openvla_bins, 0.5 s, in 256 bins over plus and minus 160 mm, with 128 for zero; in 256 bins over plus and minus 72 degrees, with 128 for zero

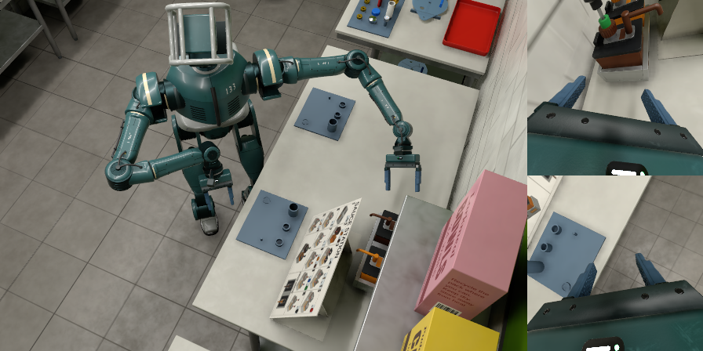R -154 101 1752, 15 87 47, -97 23 -12, 70. L 499 45 1754, 0 100 4, -77 -2 64, 100. Base. Camera 1679, -2 -51 -86

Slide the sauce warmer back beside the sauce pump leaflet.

128 128 128 128 128 128 162 113 85 79 106 142 135 231 128 128 128
